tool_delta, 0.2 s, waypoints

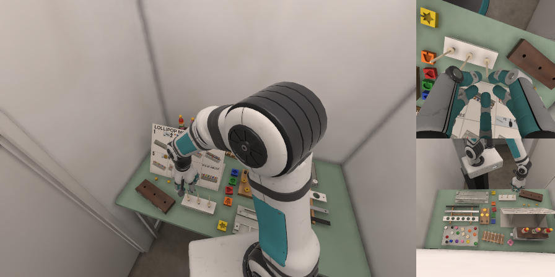R -96 695 382, 0 100 0, -59 1 81, 27, tips 0 -23 146, 20 -6 147, 12 17 146, -12 17 147, -20 -7 147. Base. Camera 878, 0 72 70, 100 0 0

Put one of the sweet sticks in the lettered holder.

R503502529500501500494t500503499i495502498m497496498r503495498l506502498 B500500500
